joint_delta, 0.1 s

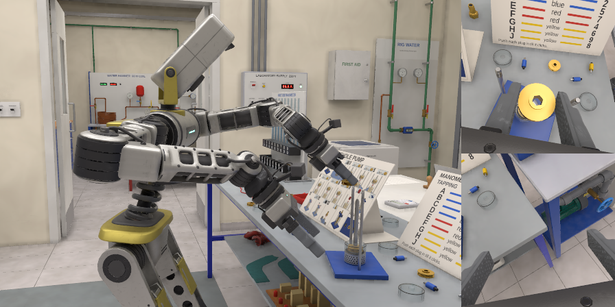R joints 78 90 -89 128 47 -49 -125, 453 -360 186, 72 0 -69, 0 -100 0, 110. L joints 100 -2 -98 77 -124 87 95, 566 -51 259, 70 16 -69, 23 -97 0, 41. Torso joints 405. Base. Camera 382 -1194 476, -12 98 -13, 99 13 1

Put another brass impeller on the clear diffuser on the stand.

L494497496479497488490492
